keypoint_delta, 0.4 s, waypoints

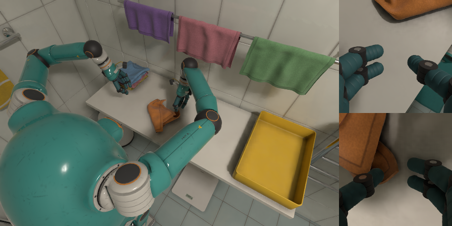R 31 764 624, -19 96 -19, 55 26 80, 27, tips 0 -22 145, 12 21 147, -12 22 146. L -225 667 665, 40 91 -4, -2 -4 -100, 27, tips 0 23 146, 12 -22 147, -12 -22 147. Base. Camera 1667, -2 79 61, 100 2 0

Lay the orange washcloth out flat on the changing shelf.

R496517494501502503506502510t500499500i500500500m500501500 L500500500499500496499501505t500501499i500499499m500500501 B500500500
